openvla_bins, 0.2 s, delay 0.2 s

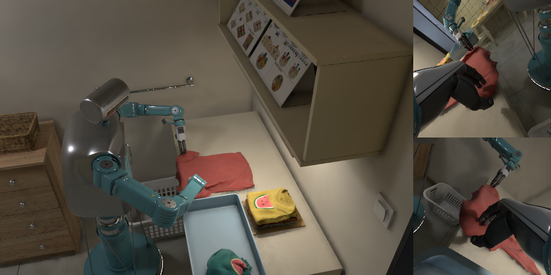R -69 281 1875, 2 74 68, -13 -67 73, 40, tips 15 20 124, 21 74 125, 4 74 125. L -143 70 2159, 5 86 51, -26 -48 84, 39, tips 15 -20 124, 21 -74 126, 4 -74 125. Base. Camera 1378, -3 -80 -60

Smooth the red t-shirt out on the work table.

128 128 128 128 129 129 105 128 128 128 128 128 128 128 128 128 128 128 128 128 128 128 105 128 128 128 128 128 128 128 128 128 128 128 128
